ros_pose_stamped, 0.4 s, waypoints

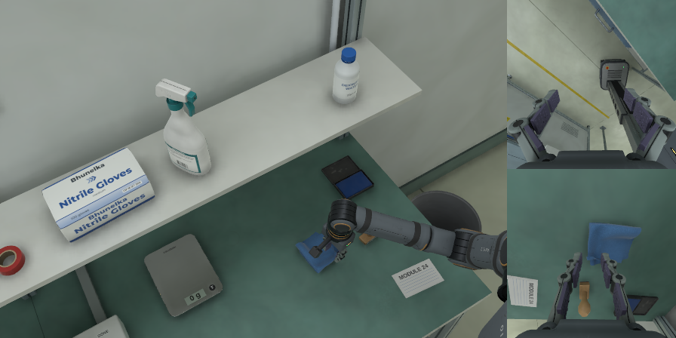R 465 -348 76, 6 -5 -100, 82 -57 8, 34. L 403 337 468, 0 0 -100, 0 -100 0, 106. Camera 420 350 1469, 20 -54 -82, -96 -27 -6
right_pose: {position: {x: 0.4645, y: -0.3477, z: 0.0762}, orientation: {x: 0.886, y: 0.462, z: 0.017, w: 0.036}}
right_gripper: {position: 0.0337}
left_pose: {position: {x: 0.4033, y: 0.3367, z: 0.4685}, orientation: {x: -1.000, y: 0.000, z: 0.001, w: 0.000}}
left_gripper: {position: 0.1060}

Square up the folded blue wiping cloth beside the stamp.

right_pose: {position: {x: 0.4646, y: -0.3470, z: 0.0789}, orientation: {x: 0.887, y: 0.462, z: 0.008, w: 0.014}}
left_pose: {position: {x: 0.4018, y: 0.3373, z: 0.4688}, orientation: {x: -1.000, y: 0.000, z: 0.000, w: 0.000}}
